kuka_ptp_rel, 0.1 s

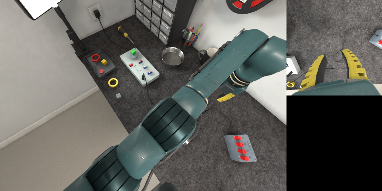R joints -8 65 25 13 0 -103 -4, 592 17 163, 0 0 -100, 19 -98 0, 47. Torso joints 184. Base. Camera 232 46 605, 21 30 -93, 82 -57 0

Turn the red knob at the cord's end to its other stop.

GRIP(46.0)
SET_base({forward 1.0, left -30.5, turn_left 0.00})
